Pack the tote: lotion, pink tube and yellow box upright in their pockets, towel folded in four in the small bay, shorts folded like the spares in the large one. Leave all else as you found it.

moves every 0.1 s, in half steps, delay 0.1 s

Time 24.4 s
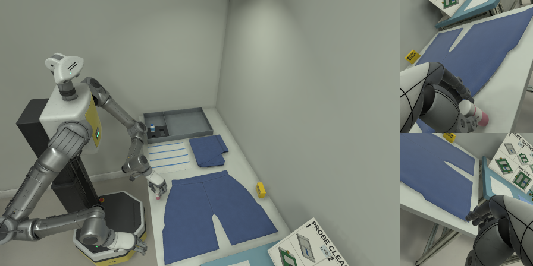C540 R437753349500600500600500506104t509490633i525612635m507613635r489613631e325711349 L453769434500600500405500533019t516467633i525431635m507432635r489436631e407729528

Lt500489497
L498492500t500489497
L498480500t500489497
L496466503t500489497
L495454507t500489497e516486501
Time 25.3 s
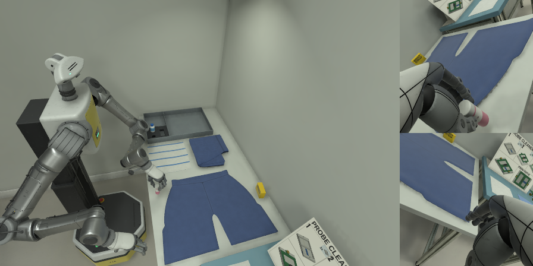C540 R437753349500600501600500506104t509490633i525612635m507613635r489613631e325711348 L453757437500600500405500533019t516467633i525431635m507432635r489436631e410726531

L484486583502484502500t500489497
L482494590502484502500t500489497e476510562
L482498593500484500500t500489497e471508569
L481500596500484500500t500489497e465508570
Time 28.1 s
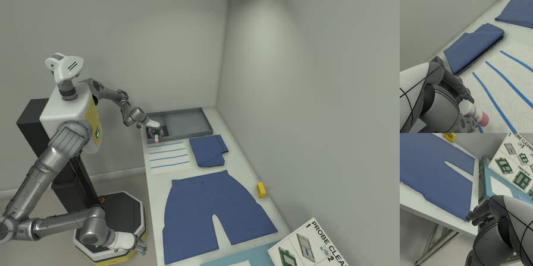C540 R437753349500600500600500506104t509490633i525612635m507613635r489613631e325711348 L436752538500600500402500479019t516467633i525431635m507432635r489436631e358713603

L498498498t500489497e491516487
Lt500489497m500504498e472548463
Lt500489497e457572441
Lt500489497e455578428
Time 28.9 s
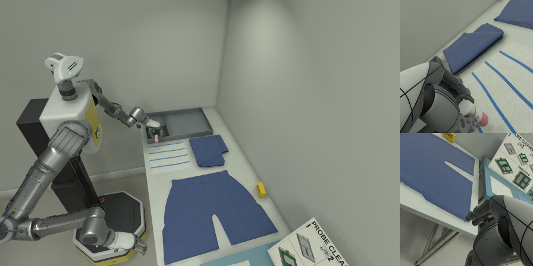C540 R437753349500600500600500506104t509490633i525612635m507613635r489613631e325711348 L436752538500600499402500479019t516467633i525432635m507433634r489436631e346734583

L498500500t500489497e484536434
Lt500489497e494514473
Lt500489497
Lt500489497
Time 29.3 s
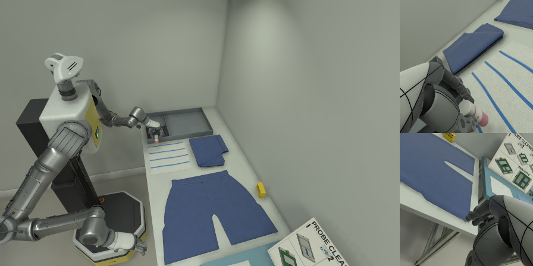C540 R437753349500600501600500506104t509490633i525612635m507613635r489613631e325711348 L436752537500600500402500479019t516467633i525432635m507433634r489436631e342742570

Lt500489497
L495498507t500489497
L488500523500498500500t500489497
L482500542t500489497
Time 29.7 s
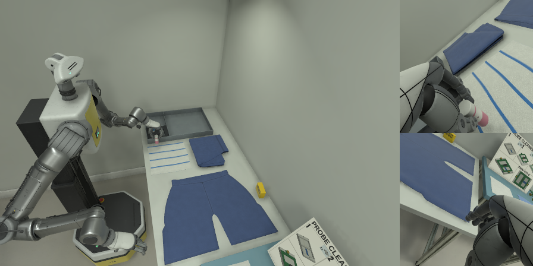C540 R437753349500600501600500506104t509490633i525612635m507613635r489613631e325711348 L435752539500600500402500478019t516467633i525432635m507433634r489436631e341741571

L474500562500498500500t500489497
L469498576500496500500t500489497
L465498581500496500500t500489497
L465502581500496500500t500489497
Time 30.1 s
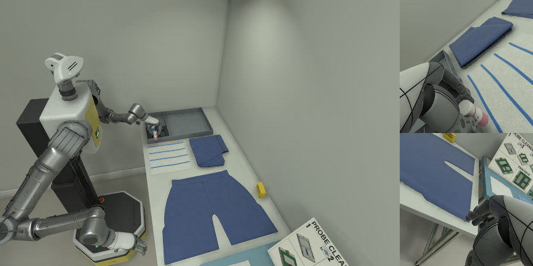C540 R437753349500600501600500506104t509490633i525612635m507613635r489613631e325711348 L431752550500600500403500477019t516467633i525432635m507433634r489436631e333737576

L467512576502496500500t500489497
L472524563502496500500t500489497
L485532538t500489497
L495530515t500489497
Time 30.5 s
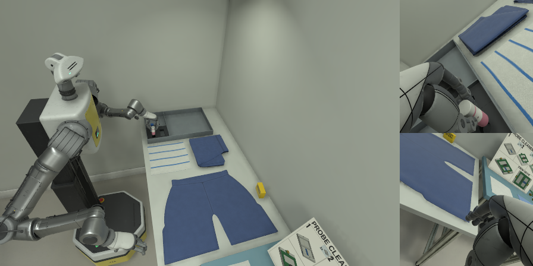C540 R437753349500600500600500506104t509490633i525612635m507613635r489613631e325711348 L424755566500600500403500474019t516467633i525432635m507433634r489436631e320731582

L500518502t500489497
Lt500489497
Lt500489497
L498498500t500489497
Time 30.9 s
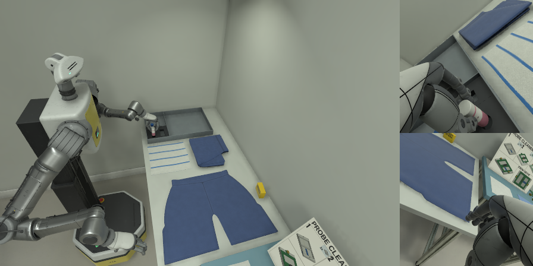C540 R437753349500600500600500506104t509490633i525612635m507613635r489613631e325711348 L424759568499600500404500474019t516467633i525432635m507433634r489436631e317731581

L498500500500500498500t500489497
L498502500t500489497
L496506501500500498500t500489497
L496508501499500496500t500489497
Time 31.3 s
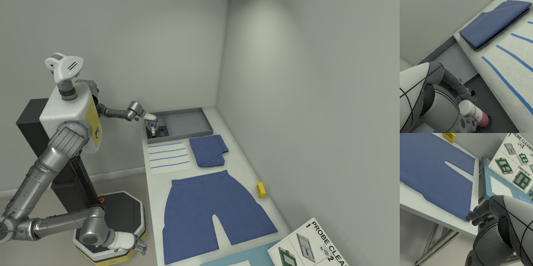C540 R437753349500600500600500506104t509490633i525612635m507613635r489613631e325711348 L424759568500600500404500474019t516467633i525432635m507433634r489436631e317731581

L496510501t500489497
L496510499501500496500t500489497
L496508501t500489497
Lt500489497
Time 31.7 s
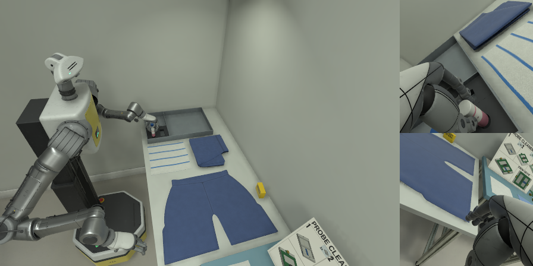C540 R437753349500600500600500506104t509490633i525612635m507613635r489613631e325711348 L423762567503600500404503474019t516467633i525432635m507433634r489436631e313731579

Lt500489497
Lt500489497
Lt500489497
Lt500489497
Lt500489497
L500500498t500489497
Lt500489497
Lt500489497
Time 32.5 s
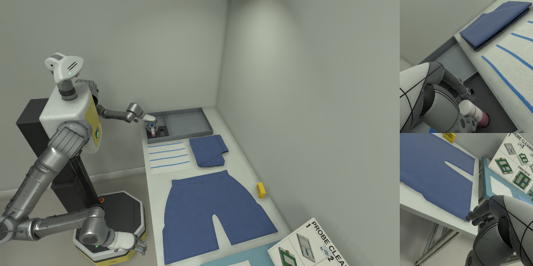C540 R437753349500600500600500506104t509490633i525612635m507613635r489613631e325711348 L423762568503600500404503474019t516467633i525432635m507433634r489436631e313731579

L500500500t500489497
Lt500489497
Lt500489497
Lt500489497
L498502502t500489497
L498506502t500489497
L498508502t500489497
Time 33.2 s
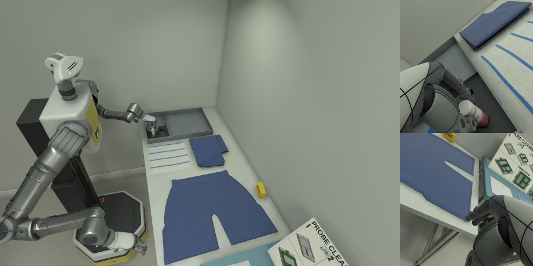C540 R437753349500600500600500506104t509490633i525612635m507613635r489613631e325711348 L423762567503600500404503474019t516467633i525432635m507433634r489436631e313731578

L500510500t500489497
L500512500t499489497
L498514500t499489497
L498514500t499489497e496498501
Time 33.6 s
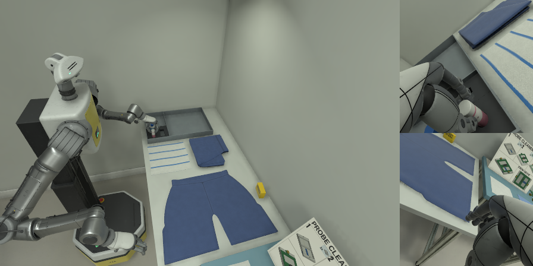C540 R437753349500600500600500506104t509490633i525612635m507613635r489613631e325711348 L423764568503600500404503474019t516467633i525432635m507433634r489436631e313732578

L500512500t499489497
L500510500t499489497
Lt499489497
L498502500t499489497
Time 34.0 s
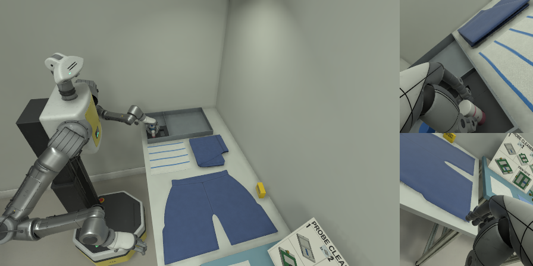C540 R437753349500600500600500506104t509490633i525612635m507613635r489613631e325711348 L424767568503600500404503474019t516467633i525432635m507433634r489436631e312732577

Lt499489497
Lt499489497
Lt499490497i499507498
Lt500496499i500503499m500501499
Lt500501500i500499500m500499500
Lr500499500
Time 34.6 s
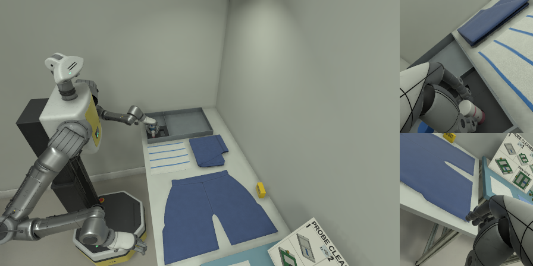C540 R437753349500600500600500506104t509490633i525612635m507613635r489613631e325711348 L423768568503600500404503474019t516467634i525432635m507432634r489436631e312732577

Li500499500m500499500
Lt500501500i500499500m500499500r500498500
Lt500502500i500498500m500498500r500497500
Lt499506500i500495500m500494500r500493500
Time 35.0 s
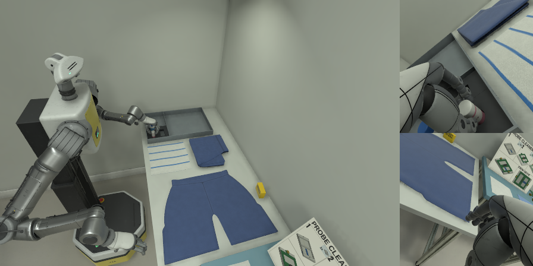C540 R437753349500600500600500506104t509490633i525612635m507613635r489613631e325711348 L423768568503600500404503474023t515469634i525430635m507431634r489435631e312732577

Lt499508500i500492500m500491500r500490500
Lr500489500
Lm500496500r500491500
Lm500498501
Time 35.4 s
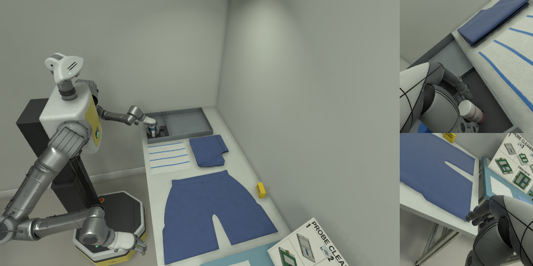C540 R437753349500600500600500506104t509490633i525612635m507613635r489613631e325711348 L423768568503600500404503474038t514476634i525422635m507422634r489425631e312732577

Lt500501501
hold
hold
hold
R505498513500496498500 L500492500
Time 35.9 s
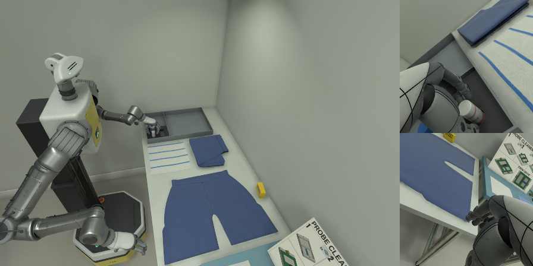C540 R437753349500600500600500506104t509490633i525612635m507613635r489613631e325711348 L423768568503600500404503474041t514478634i525421635m507420635r489419631e312732577

R512498526498490498500 L498484500
R520496537495486497500 L498476502
R527496543495484497500 L500470500
R532496555497482495500 L502462500
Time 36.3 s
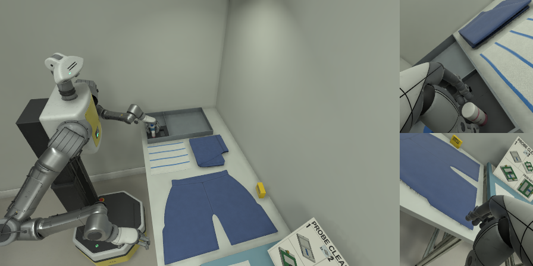C540 R441752355501600498599499514104t509490633i525612635m507613635r489613631e328712348 L423764568503600500404503474041t514478634i525421635m507420635r489419631e312731578

R535496562495478495500 L500458500
R539494572494476493500 L498452502
R542492577494474493500 L499448504
R545492581493472493500 L494448511
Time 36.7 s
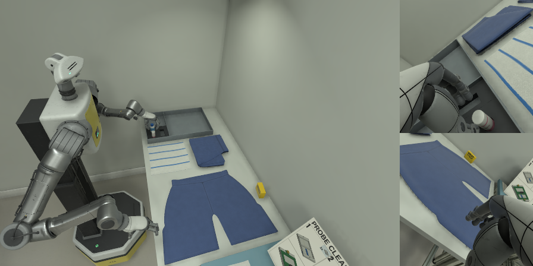C540 R449752369506600495595496530104t509490633i525612635m507613635r489613631e336716346 L423754568504600501404504474041t514478635i525421635m507420635r489419631e315730581

R547492582493470493500 L492452522498496500500
R547492582494470493500e575526499 L487466535498492502500
R547492580494470493500 L483480548500488502500
R547492580494470493500 L481490555500488502500
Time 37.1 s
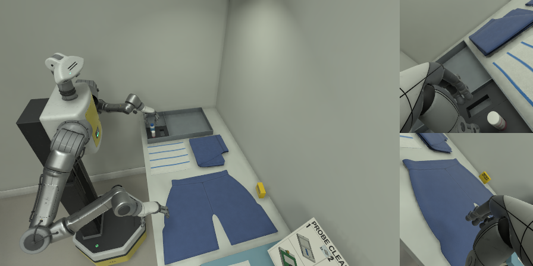C540 R460750386512599491586494550104t509490633i525612635m507613635r489613631e352721345 L422746573503600500405502470041t514478635i525421635m507420635r489419631e316726587

R546492583494470491500 L481496557500488502500
R547494582494470491500 L481498557500488502500
R549494580493470493500 L481498555500488502500
R547492580494470493500 L476498552500488502500
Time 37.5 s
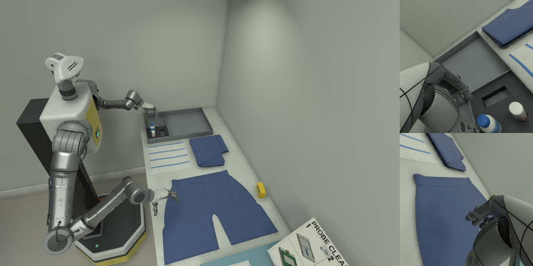C540 R471749404520597488573493568104t509490633i525612635m507613635r489613631e370725346 L418745586501600500408501461041t514478635i525421635m507420635r489419631e311722589

R545490579494470493500e588510521 L474498550500486502500
R545492579494470493500e587508527 L466498546500486502500
R547492580494470493500e588504531 L462500543500486500500
R545494581494470493500 L459502537500488500500
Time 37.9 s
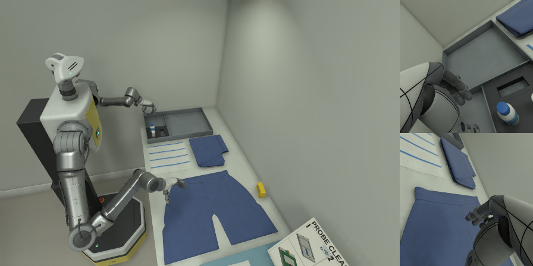C540 R481748421527596488555495583104t509490633i525612635m507613635r489613631e390727350 L412745596500600499412500453041t514478635i525421635m507420635r489419631e306719590

R545494579494470493500 L456504534502488500500
R541494571494472493500 L457502529502488500500
R538494566496476493500 L461502526500488500500
R534494556497478495500 L464502524500490500500
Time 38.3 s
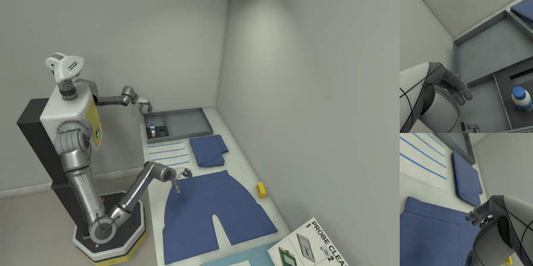C540 R491747437534593489536497593104t509490633i525612635m507613635r489613631e409726358 L403746603500600499417500445041t514478635i525421635m507420635r489419631e297716586

R528492549497480495500 L468502523502492502500
R523494542497484495500 L473500518502494502500
R520496537499486496500 L478500515500494500500
R516496527500490498500 L484500511500494500500
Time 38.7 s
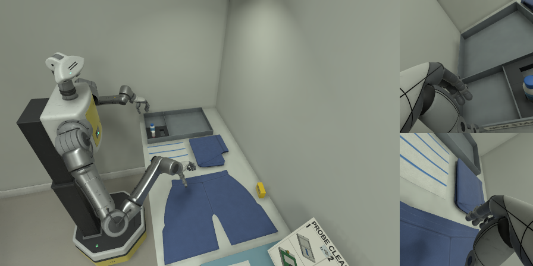C540 R498746448538592491523500597104t509490633i525612635m507613635r489613631e420724364 L397747608500600500420500440041t514478635i525421635m507420635r489419631e291714583

R512496518500492498500 L487500507
R506496509
hold
L498498498
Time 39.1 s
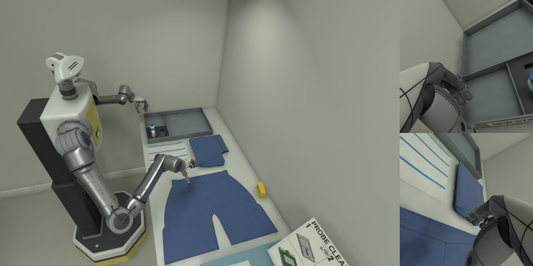C540 R500746452540591493519500598104t509490633i525612635m507613635r489613631e425723366 L395747610500600500421500438041t514478635i525421635m507420635r489419631e289714582

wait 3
R499500496
R499500494
R499498494
hold
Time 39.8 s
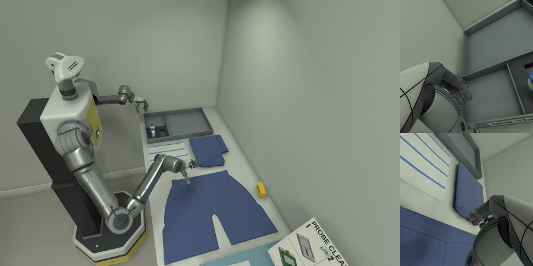C540 R500746451540591493519500598104t509490633i525612635m507613635r489613631e424723366 L395747610500600500421500438041t514478635i525421635m507420635r489419631e289714582

hold
hold
B503498500
B511492500
B522485500
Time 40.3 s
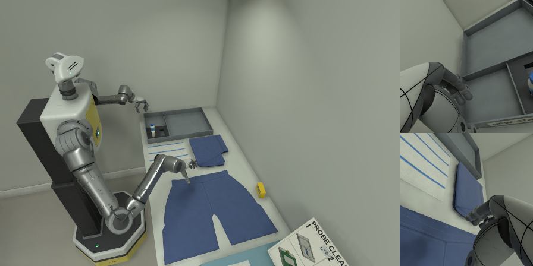C540 R501745451540591493519500598104t509490633i525612635m507613635r489613631e425723366 L395747610500600500421500438041t514478635i525421635m507420635r489419631e290714582

B532479500
R509506494 B540474500
B547469500
B551466500
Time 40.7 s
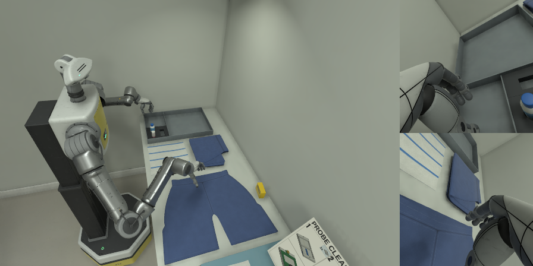C540 R518746445540591493519500598104t509490633i525612635m507613635r489613631e445723359 L413747604500600500421500439041t514478635i525421635m507420635r489419631e310714575

B554464500
B554464500
B553465501
B549468501
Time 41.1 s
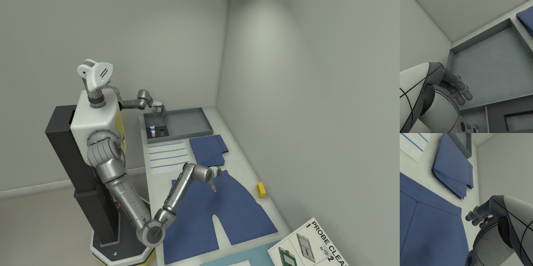C540 R541746438540591493519499598104t509490633i525612635m507613635r489613631e465723352 L436747596500600500421500438041t514478635i525421635m507420635r489419631e330714569

B544471500
B536476500
B527482500
B516489500
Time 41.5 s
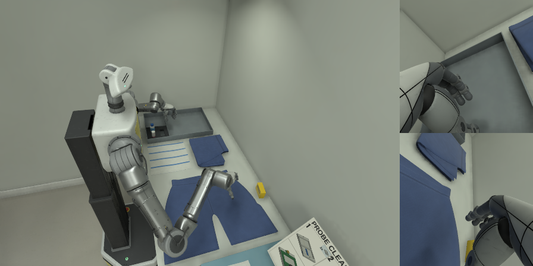C540 R563746431540592493518499598104t509490633i525612635m507613635r489613631e486723345 L457747589499600500421499438041t514478635i525421635m507420635r489419631e351714561

B506496500
hold
hold
hold
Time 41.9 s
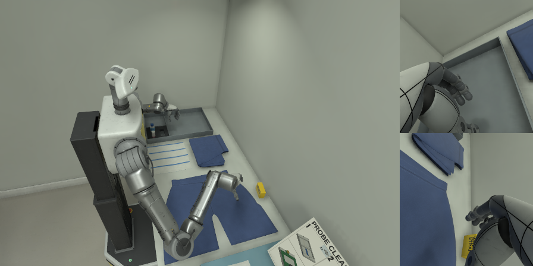C540 R567745429540591493518499598104t509490633i525612635m507613635r489613631e491723343 L461747587500600500421500438041t514478635i525421635m507420635r489419631e355714560

hold
hold
hold
hold
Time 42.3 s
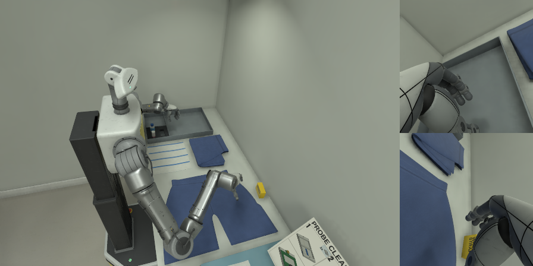C540 R567746429540592493518500598104t509490633i525612635m507613635r489613631e491723344 L462747588500600500421500438041t514478635i525421635m507420635r489419631e356714560

hold
hold
R513500505500496500500
R531502514500494500500
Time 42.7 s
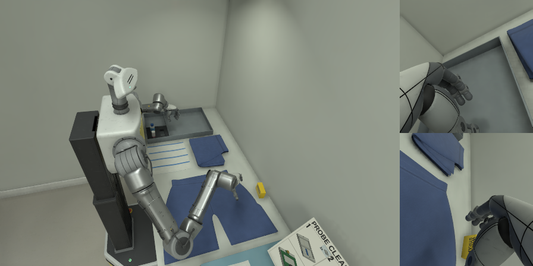C540 R567746429540591493518500598104t509490633i525612635m507613635r489613631e491723344 L461747588500600500421500438041t514478635i525421635m507420635r489419631e355714560

R551504522500490500500
R565506528500488500500
R572506534500486500500
R577506537500484498500
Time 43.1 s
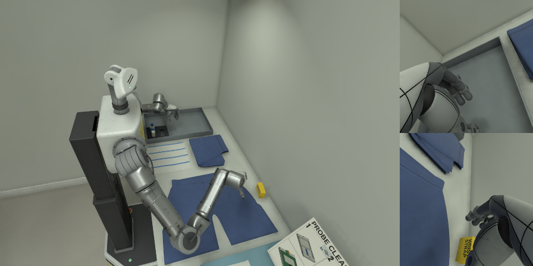C540 R577747434540592495512500599104t509490633i525612635m507613635r489613631e500720349 L462747588500600500421500438041t514478635i525421635m507420635r489419631e356714560

R580506541502484498500
R580506541502484500500
R576508540500482500500
R570514535500482498500
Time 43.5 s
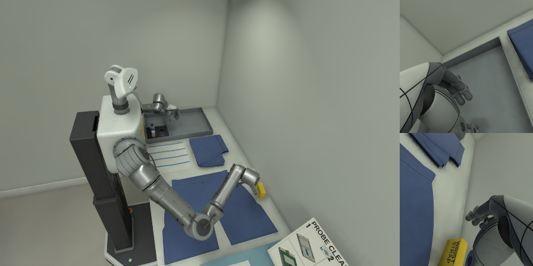C540 R595749443540592500500500600104t509490633i525612635m507613635r489613631e513713360 L462747588500600500421500438041t514478635i525421635m507420635r489419631e355714560

R559526527502488498500
R542536518
R526536509
R513528503
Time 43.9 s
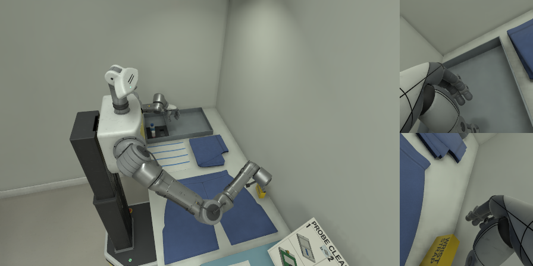C540 R608755449540592504491500600104t509490633i525612635m507613635r489613631e521707372 L462747588500600500421500438041t514478635i525421635m507420635r489419631e355714560

R504514501
R500504498
hold
hold
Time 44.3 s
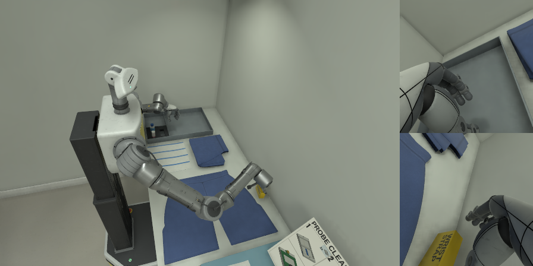C540 R610759450540591504491500600104t509490633i525612635m507613635r489613631e522708375 L461747588500600500421500438041t514478635i525421635m507420635r489419631e355714560

R502508498t500503501i500497501m500497500r500497500
R506520499t501505501i500495501m500495500r500495500
R509530502i500496500m500495500r500495500
R511536502m500499500
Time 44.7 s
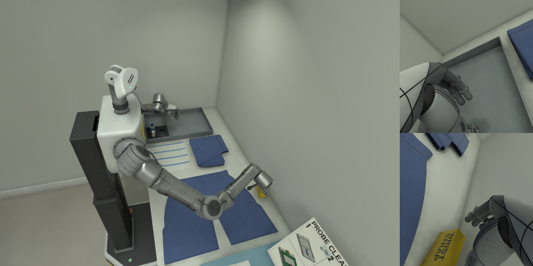C540 R611762450540591504491500600098t509494634i525608636m506609635r489609631e522708376 L461747588500600500421500438041t514478635i525421635m507420635r489419631e355714560

R508538498t500506501i500499500m500498500
R506534499t500499500m500499500
R504528499t500502500i500497500
R502520500t500507501i500494501m500498500
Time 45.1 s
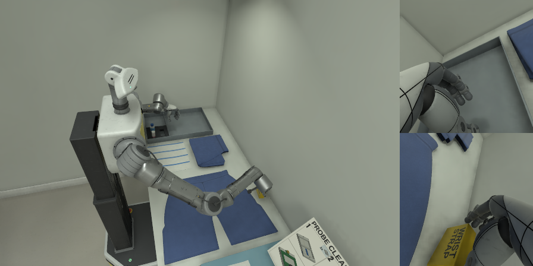C540 R613770450540591504491500600094t510497635i525606636m506607635r489607631e522708382 L462747588500600500421500438041t514478635i525421635m507420635r489419631e355714560

R500510498t500513501i500493501m500496500
Rt500496499i500503500m500501500
R497498496i500506499m500502500
hold
